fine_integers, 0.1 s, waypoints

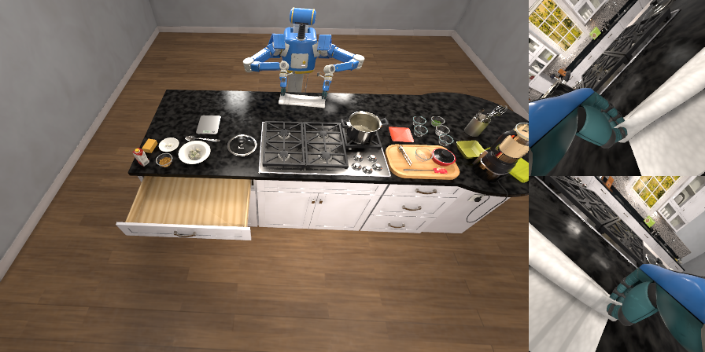R 516 -146 982, 5 -1 -100, 99 -11 5, 4, tips 15 39 122, 20 58 124, 4 59 124. L 553 197 981, 5 -1 -100, -99 11 -5, 3, tips 16 -40 123, 21 -57 125, 4 -58 124. Base. Camera 2473 -221 2349, -61 -3 -79, -4 100 -1
51611,-14588,98157,23065,20695,515,396,1548,3919,12192,2033,5769,12444,432,5861,12387,55333,19677,98142,-20775,23108,-598,283,1588,-3970,12277,2141,-5741,12530,386,-5765,12422,0,0,0

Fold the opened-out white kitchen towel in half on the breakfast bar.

48585,-13971,95524,23078,20715,472,0,1590,4403,12043,2010,5179,12237,435,5777,12311,52442,20480,95502,-20788,23147,-552,0,1594,-4786,11968,2081,-5064,12287,391,-5523,12328,8,-72,0
